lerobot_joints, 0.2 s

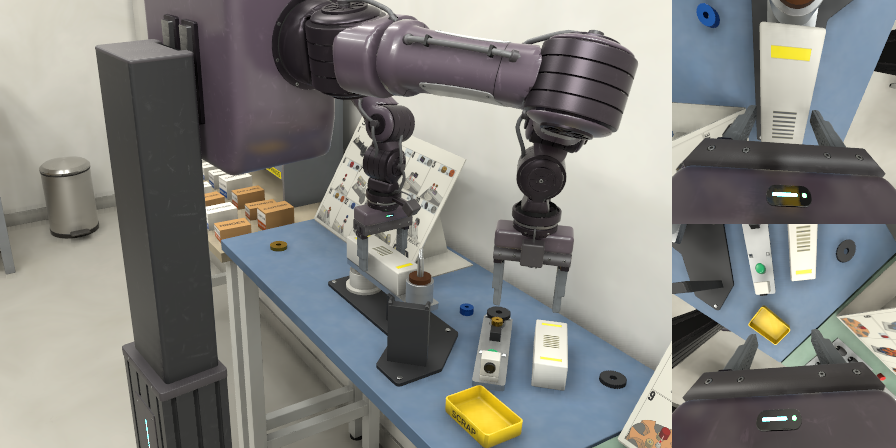R joints 97 79 -122 122 -68 -12 -89, 337 -333 207, 0 0 -100, 63 -78 0, 78. L joints 83 18 -126 98 -53 -12 -108, 377 71 102, 0 0 -100, -99 11 0, 78. Torso joints 921. Base. Camera -475 -977 772, 53 75 -40, 82 -58 -1
{"right_j1.pos": 97.3, "right_j2.pos": 79.2, "right_j3.pos": -122.3, "right_j4.pos": 122.3, "right_j5.pos": -67.5, "right_j6.pos": -11.9, "right_j7.pos": -88.6, "right_grip.pos": 70, "left_j1.pos": 83.3, "left_j2.pos": 17.8, "left_j3.pos": -125.7, "left_j4.pos": 98.3, "left_j5.pos": -53.4, "left_j6.pos": -11.6, "left_j7.pos": -107.6, "left_grip.pos": 71, "t1.pos": 921.2, "forward.pos": 0.0, "left.pos": 0.0, "turn_left.pos": 0.0}

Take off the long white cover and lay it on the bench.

{"right_j1.pos": 97.3, "right_j2.pos": 79.1, "right_j3.pos": -122.3, "right_j4.pos": 122.3, "right_j5.pos": -67.5, "right_j6.pos": -11.9, "right_j7.pos": -88.6, "right_grip.pos": 70, "left_j1.pos": 83.3, "left_j2.pos": 17.9, "left_j3.pos": -125.7, "left_j4.pos": 98.3, "left_j5.pos": -53.4, "left_j6.pos": -11.5, "left_j7.pos": -107.7, "left_grip.pos": 35, "t1.pos": 921.2, "forward.pos": 0.1, "left.pos": 0.0, "turn_left.pos": 0.0}
